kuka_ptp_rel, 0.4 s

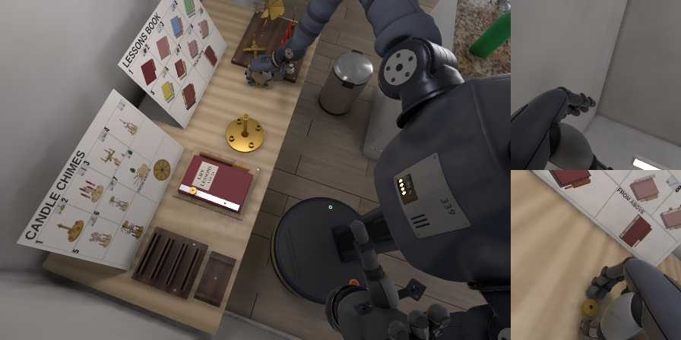R joints 26 96 -97 96 -38 -22 155, 261 -617 17, 0 0 -100, 86 -51 0, 31, tips 15 23 124, 24 70 126, 7 70 125, -10 40 66, -21 40 59. L joints 8 7 -24 140 15 25 51, 319 82 620, 16 -70 70, -3 -71 -70, 96, tips 15 12 123, 21 -106 124, 4 -106 125, -13 -107 122, -28 -104 102. Torso joints 792. Camera 462 65 898, -12 -35 -93, -98 20 6

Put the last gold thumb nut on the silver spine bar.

R: PTP_REL {A1 -0.06, A2 -0.12, A3 -0.02, A4 -0.01, A5 0.03, A6 -0.11, A7 -0.01}
R: GRIP(1.9)
R: SET_thumb({thumb_x -0.1, thumb_y 7.9, thumb_z 0.4})
R: SET_index({index_x 0.1, index_y -5.5, index_z 0.1})
R: SET_middle({middle_x 0.0, middle_y -7.0, middle_z 0.0})
L: PTP_REL {A1 0.09, A2 -0.06, A3 -0.07, A4 -0.11, A5 -0.03, A6 -0.03, A7 -0.03}
